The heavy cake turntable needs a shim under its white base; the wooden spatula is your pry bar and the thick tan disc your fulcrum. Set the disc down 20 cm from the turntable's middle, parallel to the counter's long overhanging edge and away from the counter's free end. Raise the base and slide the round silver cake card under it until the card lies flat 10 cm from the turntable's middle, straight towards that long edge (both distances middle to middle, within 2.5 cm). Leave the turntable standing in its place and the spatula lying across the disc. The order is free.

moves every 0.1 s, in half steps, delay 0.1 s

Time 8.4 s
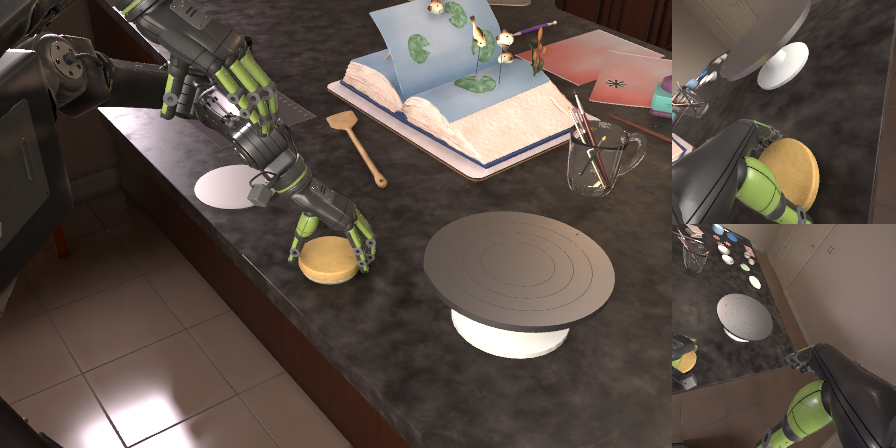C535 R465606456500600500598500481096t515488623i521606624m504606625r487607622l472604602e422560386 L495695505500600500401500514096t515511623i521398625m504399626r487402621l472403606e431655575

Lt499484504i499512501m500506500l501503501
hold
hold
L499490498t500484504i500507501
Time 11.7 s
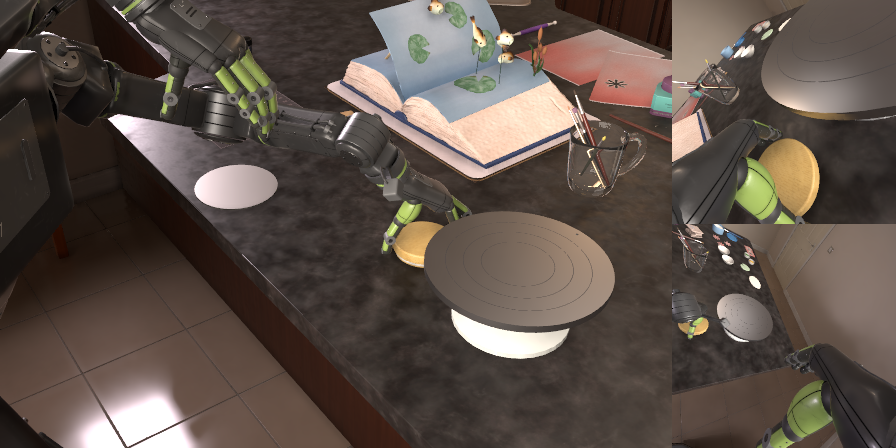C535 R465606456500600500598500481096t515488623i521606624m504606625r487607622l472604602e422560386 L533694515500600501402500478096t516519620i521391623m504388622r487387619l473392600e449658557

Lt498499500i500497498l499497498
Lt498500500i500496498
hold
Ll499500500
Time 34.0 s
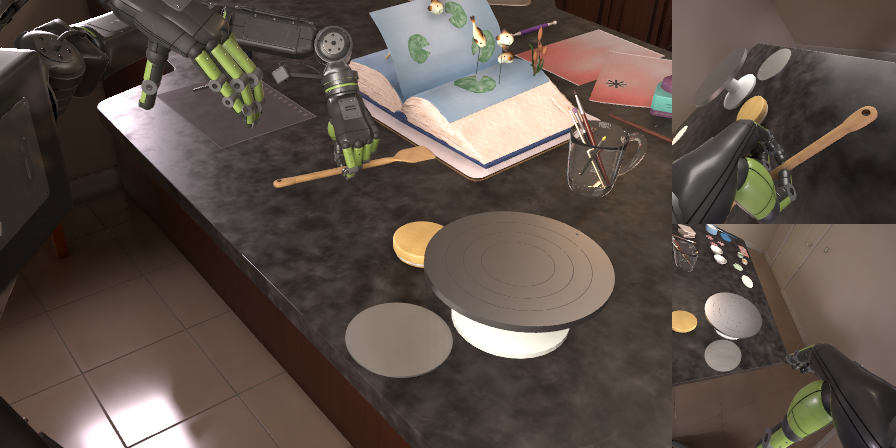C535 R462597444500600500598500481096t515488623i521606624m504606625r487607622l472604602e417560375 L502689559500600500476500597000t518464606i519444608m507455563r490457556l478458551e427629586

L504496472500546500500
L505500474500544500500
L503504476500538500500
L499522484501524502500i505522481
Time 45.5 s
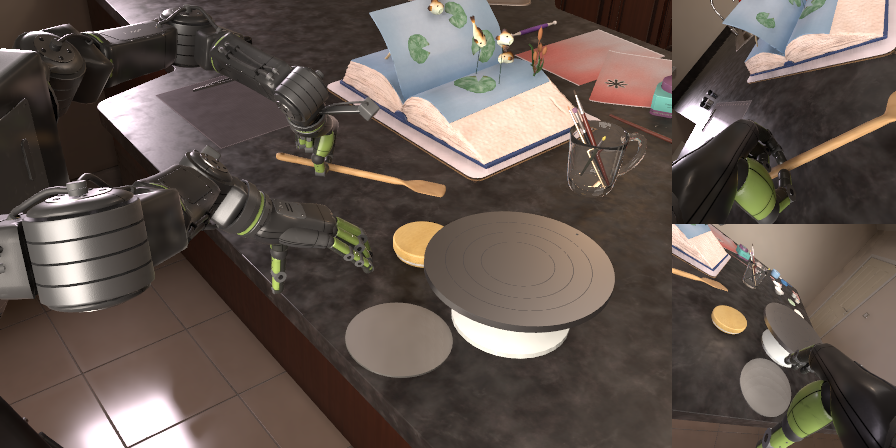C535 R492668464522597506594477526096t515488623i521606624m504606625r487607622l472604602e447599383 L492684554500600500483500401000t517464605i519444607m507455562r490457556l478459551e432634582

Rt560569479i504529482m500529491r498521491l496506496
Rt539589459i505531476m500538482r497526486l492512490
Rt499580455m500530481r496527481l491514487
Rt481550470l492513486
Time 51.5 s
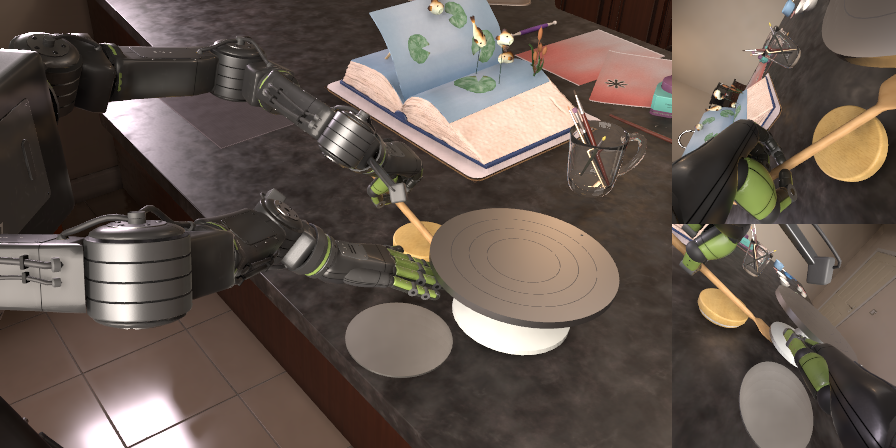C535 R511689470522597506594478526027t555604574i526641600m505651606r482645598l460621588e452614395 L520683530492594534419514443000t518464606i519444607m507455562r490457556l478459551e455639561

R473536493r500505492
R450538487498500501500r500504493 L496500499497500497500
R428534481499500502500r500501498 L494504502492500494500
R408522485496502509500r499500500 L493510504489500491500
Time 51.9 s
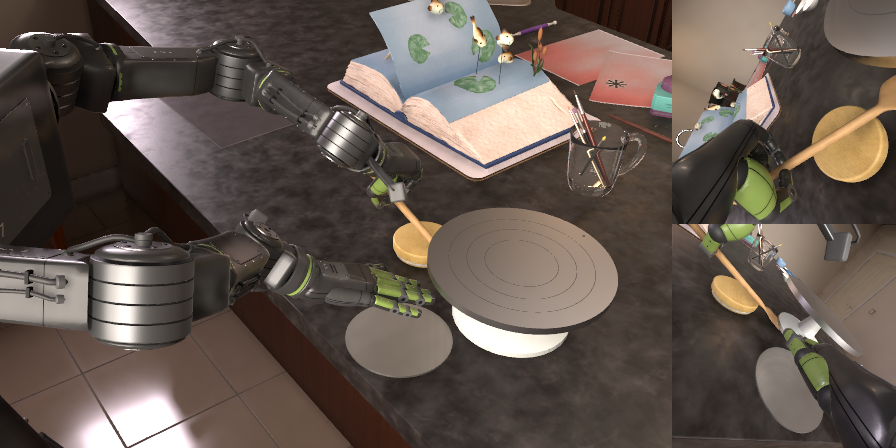C535 R503696468522597505594477526027t555604574i526641600m505651606r482648594l460621588e452619393 L520683531493595532419514443000t518464606i519444607m507455562r490457556l478459551e455639561

R399512490495504518500 L490518507485498490500
R399506496494504523500r500501499e501484504 L488526510482498489500e484506515
R406502498494506523500 L491528511482500489500
R424504497495504518500 L491528511482502489500
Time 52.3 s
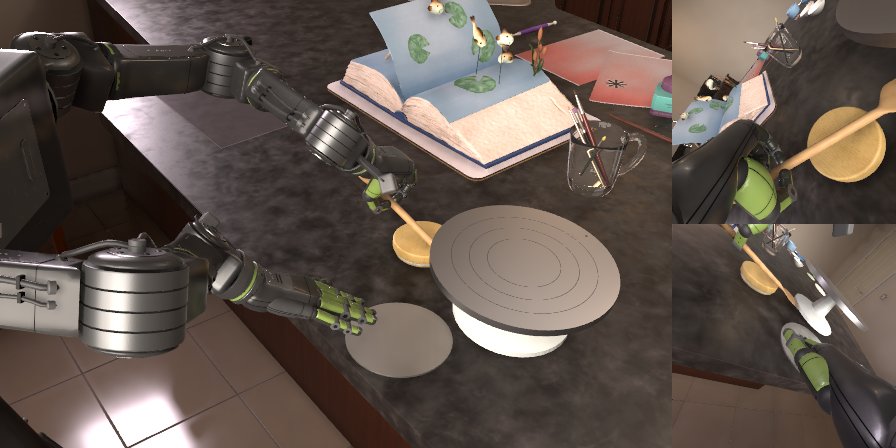C535 R481699466510599502597489523027t555604574i526641600m505651606r482647596l460621588e452618391 L519687532501598521421514441000t518464605i519444606m507455562r490457556l478459551e450640566

R445508497496502514500 L490526509484500488500
R466514499496502509500 L492518507487498491500
R484516501 L493514504490500495500
R496510499
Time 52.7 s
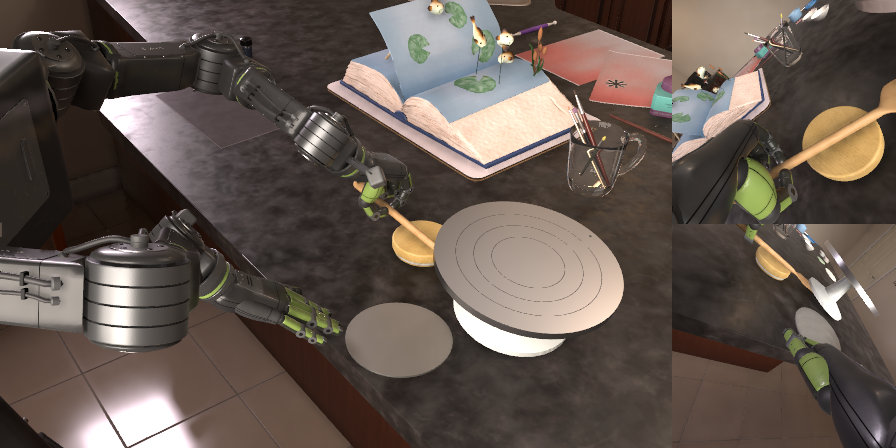C535 R471702466502600500598498521027t555604574i526641600m505651606r482647595l460621588e452619392 L519691533509599509421513440000t519464605i519444606m507455562r490457556l478459551e444641571

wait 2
Rm500503496
R499500498m500503495
R501502498m500503495
Rm500503494
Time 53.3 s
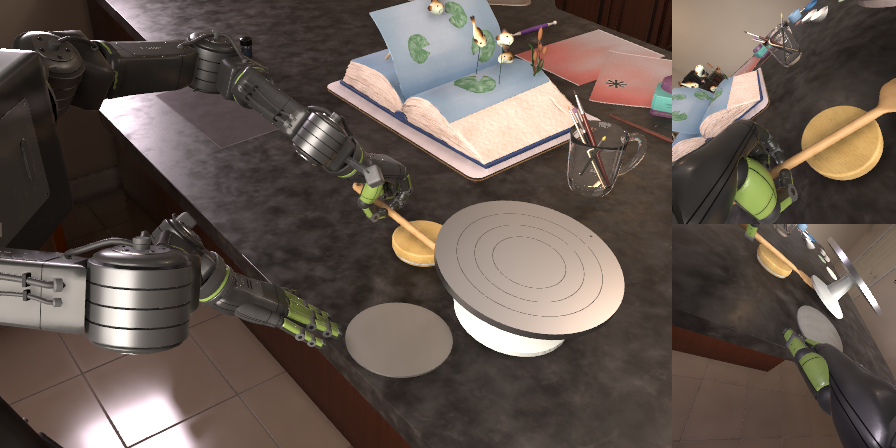C535 R471703466502600499598498521027t555604574i526641600m505651605r482647595l460621588e452620393 L519692533510599508421513440000t519464605i519445606m507455562r490457556l478459551e443641572

R502500499
R510500499m499502496
R516498497m500501500
R526500495m500500502
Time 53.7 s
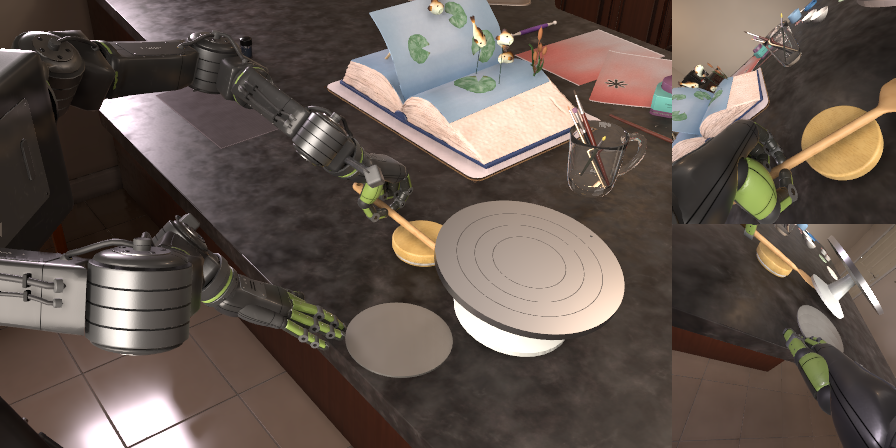C535 R473703466502600499598498522029t555604574i526641600m504654600r482647595l460621588e452620393 L519692533510599508421513440000t519464605i519445606m507455562r490457556l478459551e443641572

R531500493
R533502492m500499501
R534502494m499500500
R534500494
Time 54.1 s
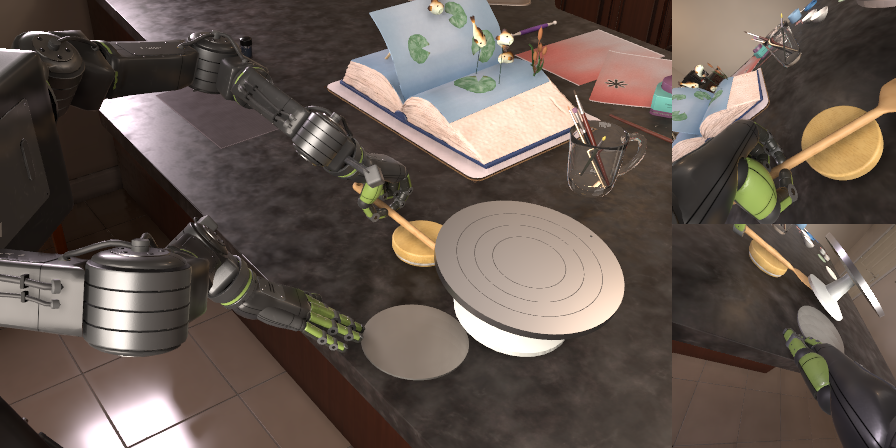C535 R479704465502600499598498522029t555604574i526641600m505655600r482647595l460621588e452619392 L519692533510599508421513440000t519464605i519445606m507455562r490457556l478459551e443641572

R534500494m500498502
R533500492m500498502
R531500493i501503496
R527500494m500497503
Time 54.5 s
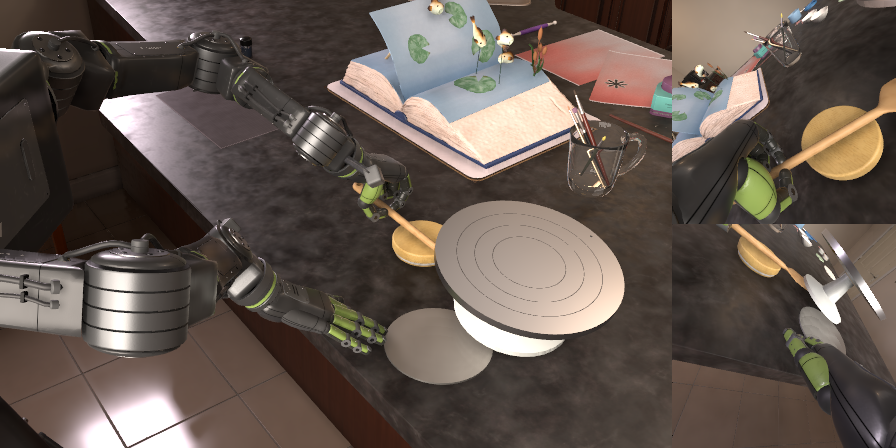C535 R487704464502600499598498522029t555604574i526641600m505655600r482647595l460621588e452619392 L519692533510599508421513440000t519464605i519445606m507455562r490457556l478459551e443641572

R520500496i501503495l500502497 Lt502480490
R510500497501500502500i501503495m500497503
Ri500501497m499497503
Ri500501499m499497504
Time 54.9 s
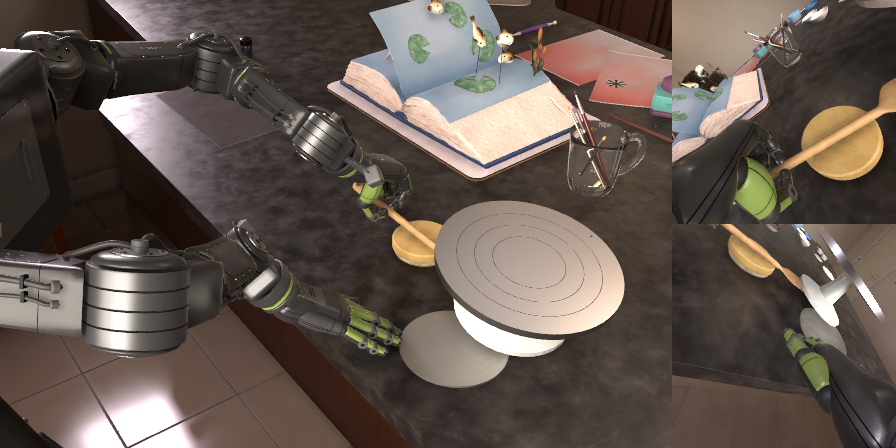C535 R492704463502600499598498522029t555604574i527642599m505654601r482647595l460621588e452619392 L519692533510599508421513440000t519464605i519445606m507455562r490457556l478459551e443641572

Ri500502498m499496504
Ri500501499m498497504
R492496494i500501498m498498503 L496502501503498503500
R485488490m498497503 L498498501507498504500
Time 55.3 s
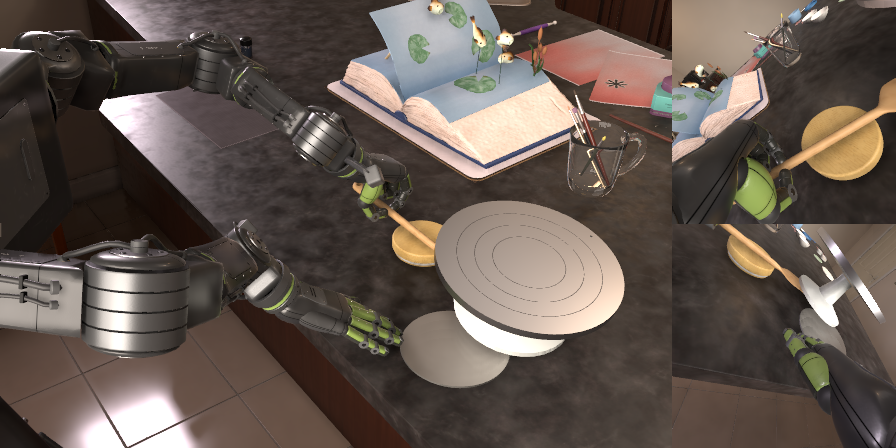C535 R492704463503600500598498522029t555604574i527643598m505653602r482647595l461621588e452619392 L519692533510599508421513440000t519464605i519445606m507455562r490457556l478459551e443641572

R480476483m498498502 L498492499513500509500
R481464476i500500499 L497488497516500512500
R492456465m501502498 L498484494518500513500
R503452453i500501499m501502498 L502480493519500515500
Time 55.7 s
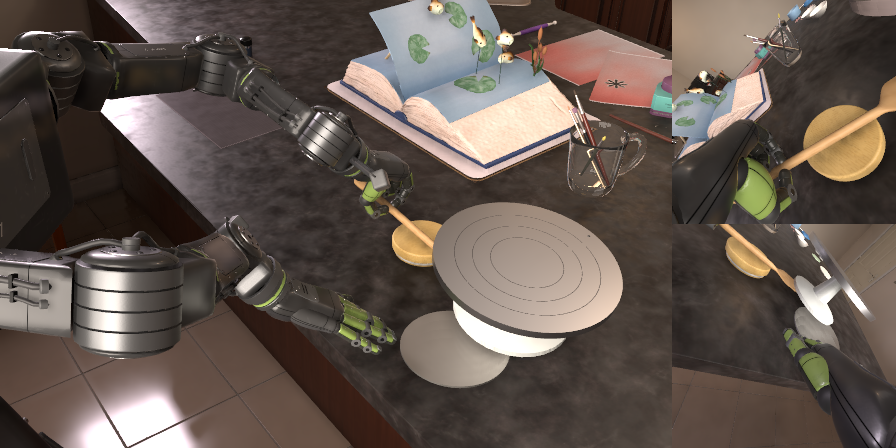C535 R489698459502600499598499522027t555604574i527640601m503651604r482647595l461621588e450614385 L519690533503598518421513441000t518464605i519444606m507455562r490457556l478459551e448641568

R515446444i500501499m501502498 L502480491518500513500
R521440438i500504495 L502482491518500511500
R523438435 L500482494516500512500
R521440436 L499482496515500510500
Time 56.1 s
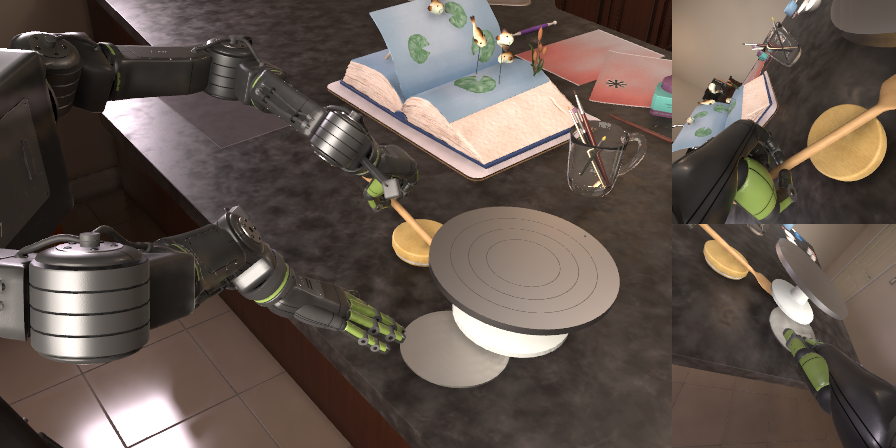C535 R492688448501600499598499522028t555604574i526641601m504653602r482647595l461621588e446606376 L520685532495596529420514442000t518464605i519444606m507455562r490457556l478459551e453640563

R517448445 L495480504513500509500
R512458457 L493476504510500507500
R508468469 L492474507512500507500
R505480480 L492478507512500507500
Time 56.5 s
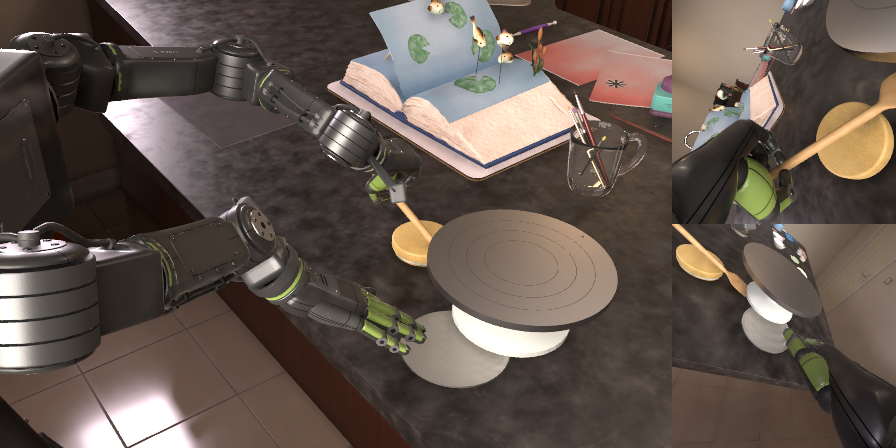C535 R497677436501600500598499522028t555604574i526641600m504653602r482647595l461621588e440599367 L519681532489592538419513443000t518464605i519444607m507455562r490457556l478459551e455639560

R501490489 L493480506508500506500
R499496496 L495484504506500505500
L496490501505500503500
hold
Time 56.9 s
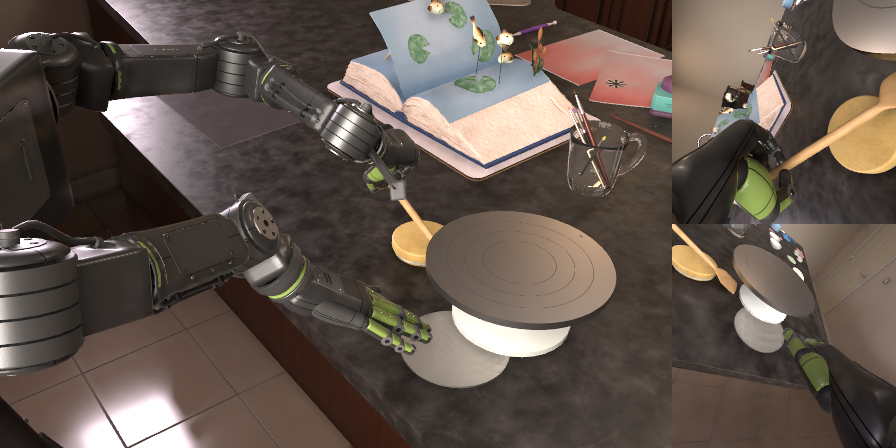C535 R498674433501600499598499522028t555604574i526641600m504653602r482647595l461621588e438598365 L518677534485589544418513444000t518464605i519444607m507455562r490457556l478459551e456637560

hold
hold
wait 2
L498498501496500501500
L500498506492502500500
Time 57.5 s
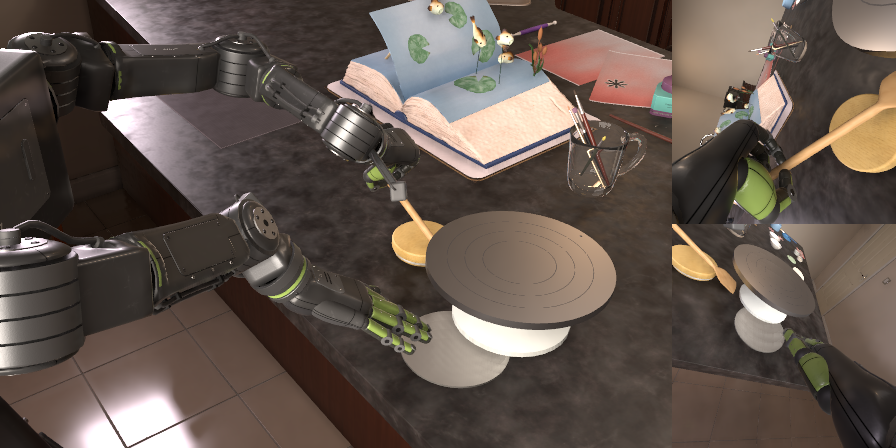C535 R497674433501600499598499522028t555604574i526641600m504653602r482647595l461621588e438598365 L518677534484588544418513444000t518464605i519444607m507455562r490457556l478459551e457637559

L500498515485502498500
L499502519479502498500
L497516520473502493500e469494538
L492530517468500489500e460500543
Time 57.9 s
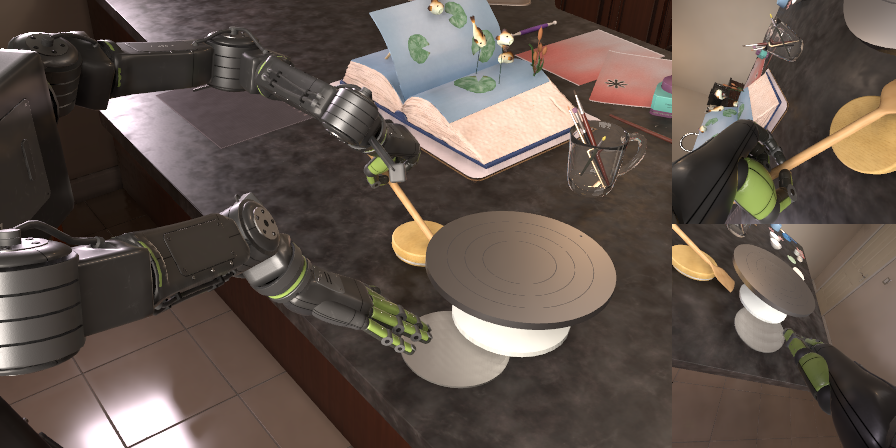C535 R497674433501600499598499522028t555604574i526641600m504653602r482647595l461621588e438598365 L519678537486593533417507444000t518465606i519444607m507455562r490457556l478459551e453636564

L489538514467500487500
L489538512468500484500
L489532512473498485500
L490526509478498490500
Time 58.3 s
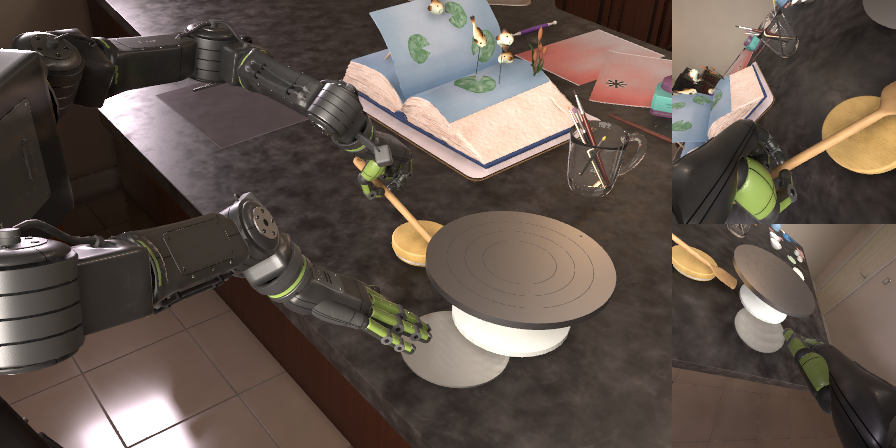C535 R497674433501600499598499522028t555604574i526641600m504653602r482647595l461621588e438598365 L517688540495599509418501444000t518465606i519444607m507455562r490457556l478459551e443637574

L493520504486500494500
L496518501493500496500
L498514501497500497500
L498512499
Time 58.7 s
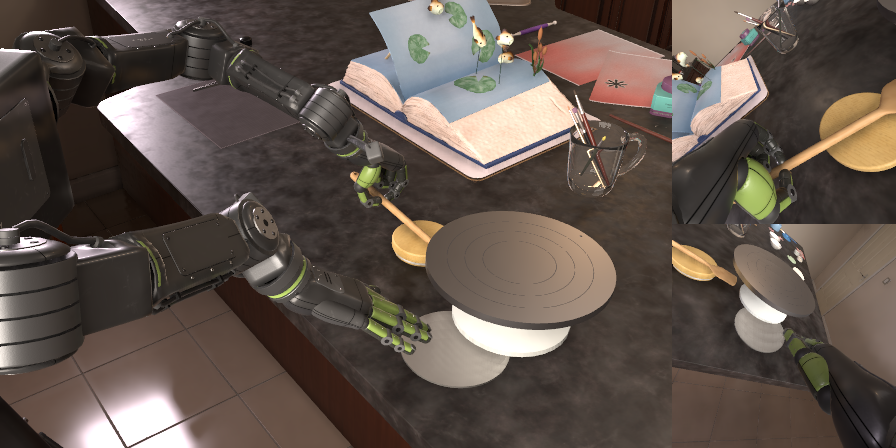C535 R497674433501600499598499522028t555604574i526641600m504653602r482647595l461621588e438598365 L517693541500600500418500443000t518465606i519444607m507455562r490457556l478459551e438637578

L498506499
hold
hold
hold
Lt501489495i502512492
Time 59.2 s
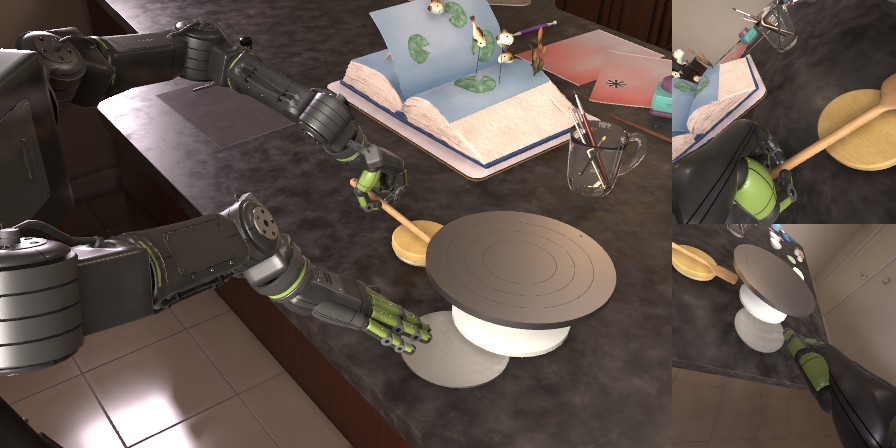C535 R497674433501600499598499522028t555604574i526641600m504653602r482647595l461621588e438598365 L517694541500600499418500443000t518464606i519444607m507455562r490457556l478459551e437638578

Lt499500500i500501500
Lt500502500i499498500
Lt500504500i498496500
Lt500509499i498488499m500501503r500501502l500501502
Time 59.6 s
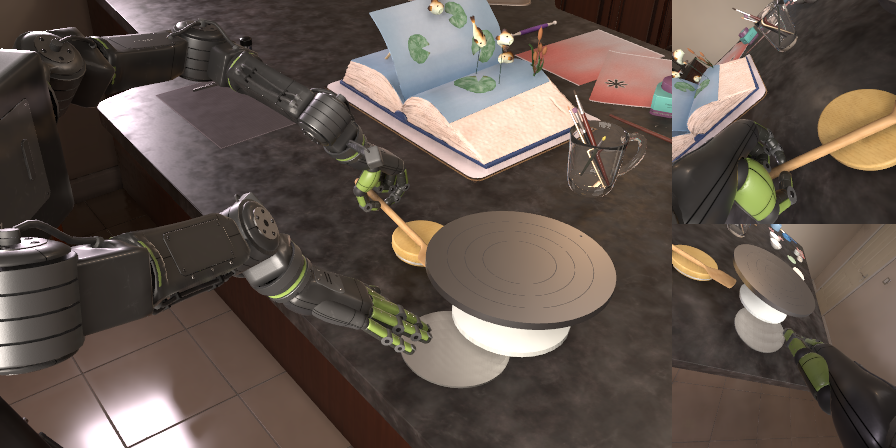C535 R497674433501600499598499522028t555604574i526641600m504653602r482647595l461621588e438598365 L517694541500600500418500443003t517467606i519442607m507455562r490457556l478459551e437638578

Lt500513500i498484499m500501507r501504503l501503503
Lt500509501i499488500m500502507r500501505l501502505
Lt500503501i500496501m500501507r500501503l500501503
Li500500501m499500505r500499505l500500502
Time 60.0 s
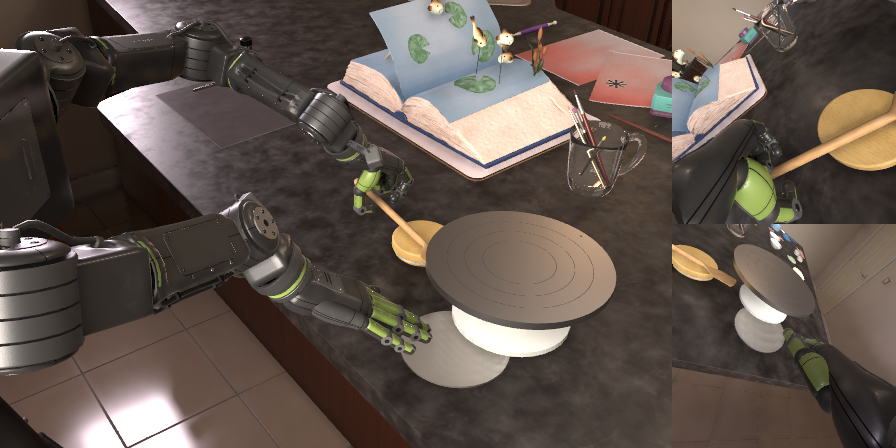C535 R497674433501600499598499522028t555604574i526641600m504653602r482647595l461621588e438598365 L517694541500600500418500443021t517479607i517428607m507457569r490459560l479461555e437638578

Ll500500502
Lm500499502r500499503
Lr500500502l501500502
Lm500500501l501500502
hold
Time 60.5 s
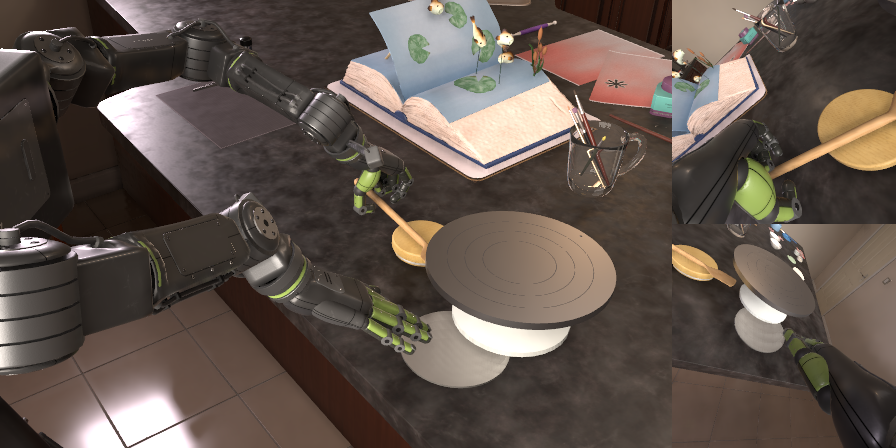C535 R497674433501600499598499522028t555604574i526641600m504653602r482647595l461621588e438598365 L517694541500600500418500443020t517477607i517428608m506456574r490459565l479461558e437638578

Lr500501501
Ll500500501
L498492499
L498484499
L496472499
L496458499
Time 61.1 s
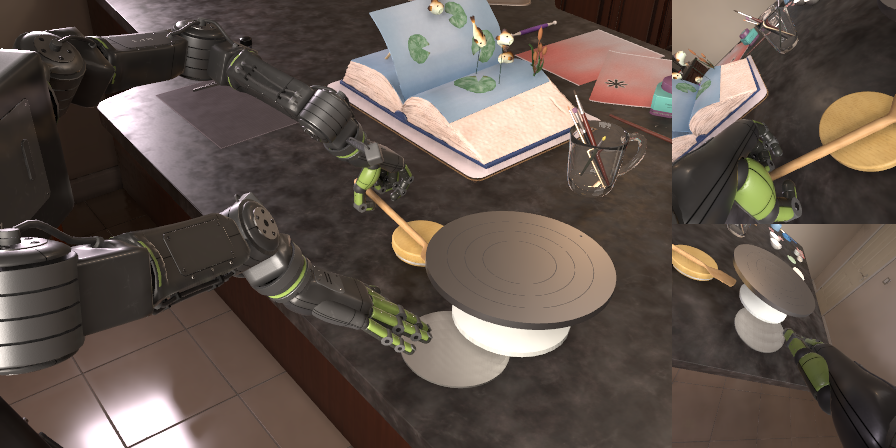C535 R497674433501600499598499522028t555604574i526641600m504653602r482647595l461621588e438598365 L517692541500600500418500443020t517477607i517428608m506457574r490460566l479461560e437638578

L492448502500502500500
L485444506500506500500
L478438511500512500500
L468428513500516500500
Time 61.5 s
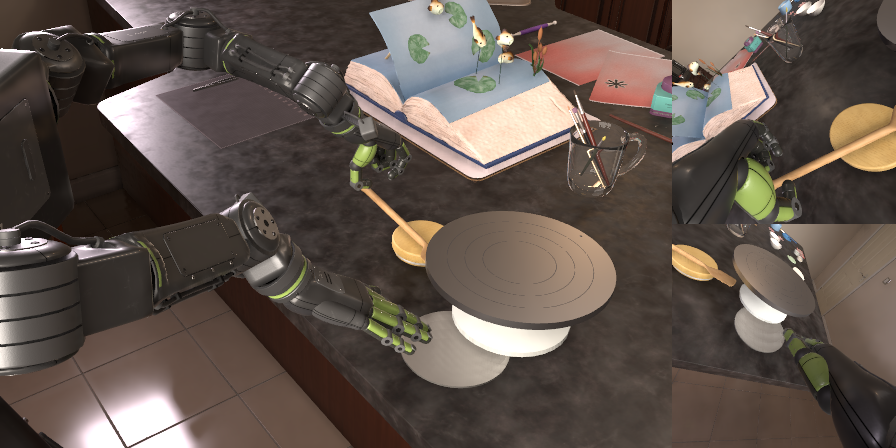C535 R498674433501600499598499522028t555604574i526641600m504653602r482647595l461621588e438598365 L515681542500600500416500446020t517477607i517428608m506457574r490460566l479461560e436634580

L467428514500516500500
L470436513500514500500
L478452509501512502500
L485468506501508502500
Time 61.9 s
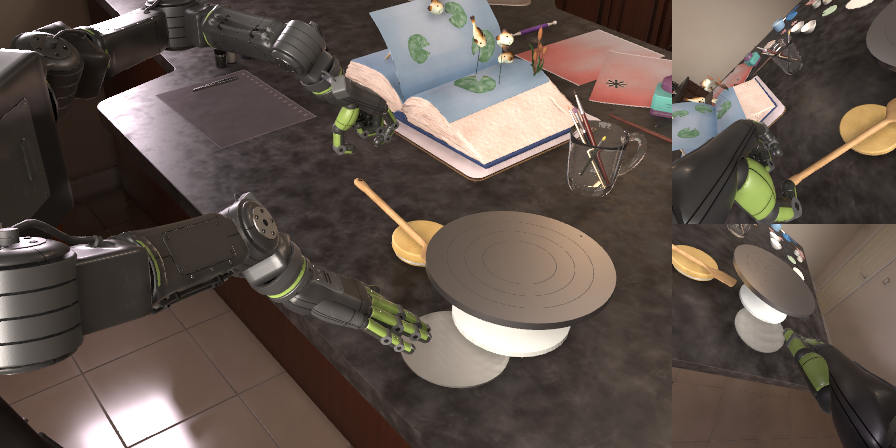C535 R497674433501600499598499522028t555604574i526641600m504653602r482647595l461621588e438598365 L508667545501600500410501456020t517477607i517428608m506457574r490460566l479461560e428627585

L490482503
hold
hold
hold
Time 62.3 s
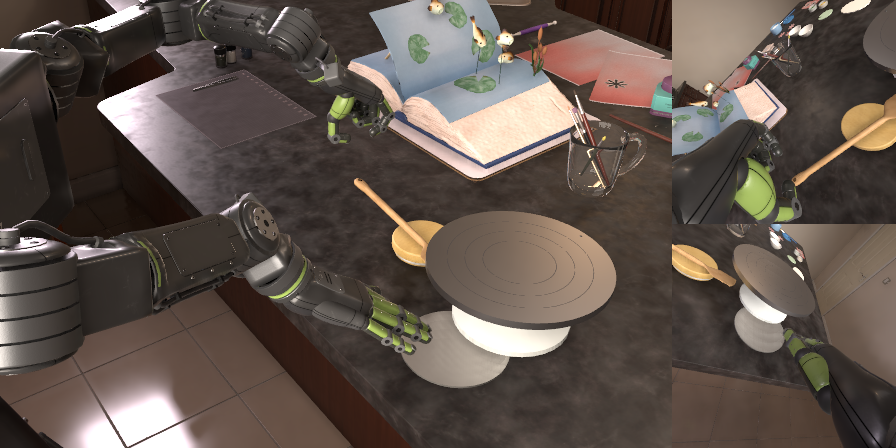C535 R498674433501600499598499522028t555604574i526641600m504653602r482647595l461621588e438598365 L507664546500600500409500458020t517477607i517428608m506457574r490460566l479461560e426626586

hold
hold
hold
hold
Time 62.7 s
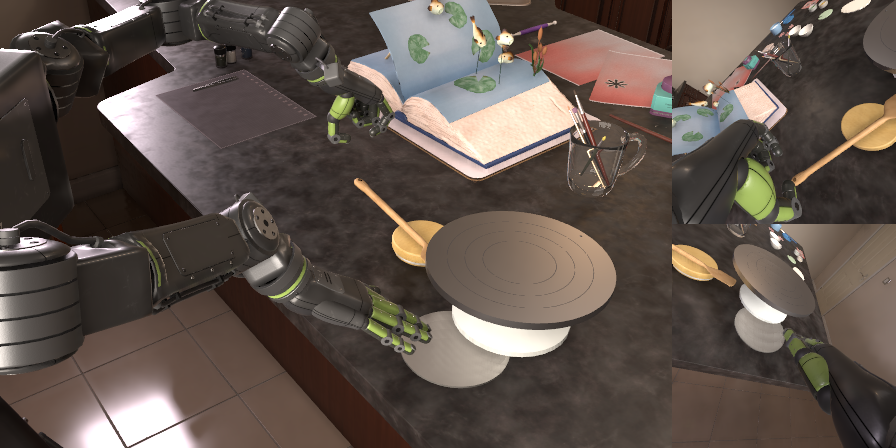C535 R497674433501600499598499522028t555604574i526641600m504653602r482647595l461621588e438598365 L507664546500600500409500458020t517477607i517428608m506457574r490460566l479461560e426626586

hold
hold
hold
hold
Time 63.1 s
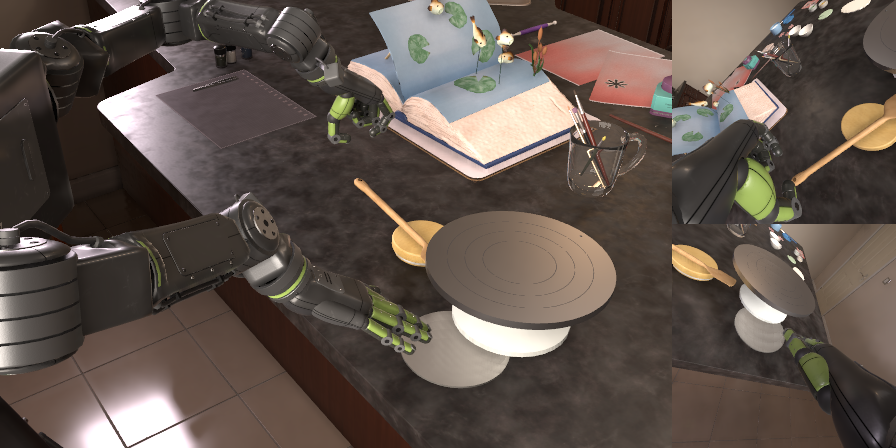C535 R497674433501600499598499522028t555604574i526641600m504653602r482647595l461621588e438598365 L507664546500600500409500458020t517477607i517428608m506457574r490460566l479461560e426626586

done
